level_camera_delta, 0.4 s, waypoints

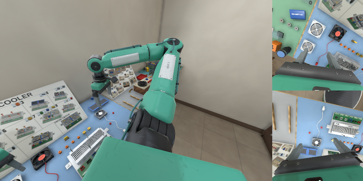R -185 341 423, 0 100 0, -24 0 -97, 110. L -420 409 75, 0 100 0, 29 0 96, 68. Base. Head -76 34. Camera 538, 0 56 83, 100 0 0

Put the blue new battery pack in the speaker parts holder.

R500500500500500500500 L458507478500547500486
